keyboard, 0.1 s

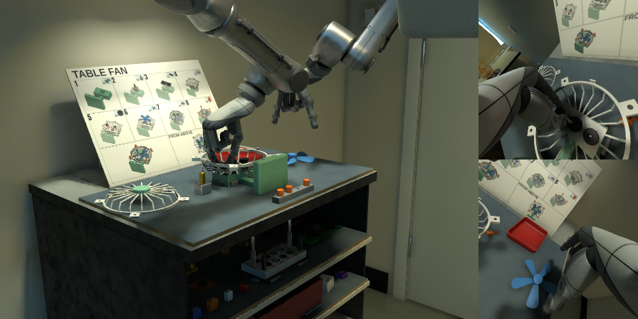R 137 234 1298, 0 100 0, -73 0 68, 74, tips 9 -10 133, 17 112 134, 6 47 80, -11 43 71. L -45 283 1097, -1 100 0, 96 1 28, 6, tips 16 -33 134, 18 -63 135, 7 -48 68, -11 -47 60. Camera 346, 0 25 97, 100 2 0

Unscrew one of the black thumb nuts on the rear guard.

L> d1 e2 x1 thumb 0 4 1 index 0 -5 1
